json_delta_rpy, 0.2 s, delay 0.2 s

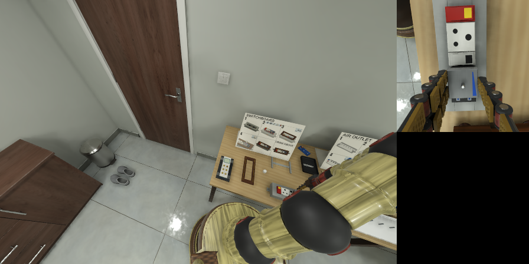R 202 -471 876, 0 0 -100, 90 -44 0, 44. Base. Camera 49 175 1742, 63 -7 -77, -12 -99 0

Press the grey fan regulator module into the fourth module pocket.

{"arm": {"position": {"x": -0.4, "y": 0.4, "z": -0.1}, "grip": 0.25}}
